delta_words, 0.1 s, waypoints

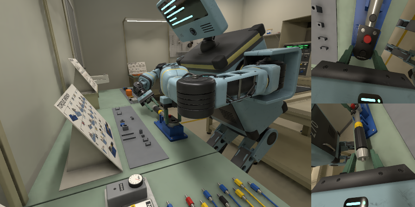R -25 313 965, 54 50 -67, -82 49 -30, 42. L 68 297 704, 0 100 -1, 94 0 33, 56. Base. Camera 368, -2 28 96, 100 6 0

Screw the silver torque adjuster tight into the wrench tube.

R right 0 tipnear 4 tipleft 13 L right 1 ccw 1 close 10 B500500500
